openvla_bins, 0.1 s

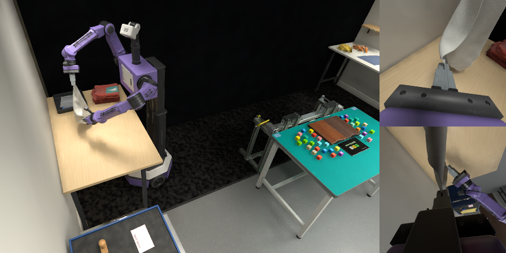R -808 -298 1760, 3 97 23, 97 -9 23, 2. L -764 -51 1843, -78 7 62, 50 -54 68, 2. Base. Camera 2219, 8 -75 -65

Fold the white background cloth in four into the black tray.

127 131 128 122 126 124 0 132 131 118 122 140 128 0 128 128 128
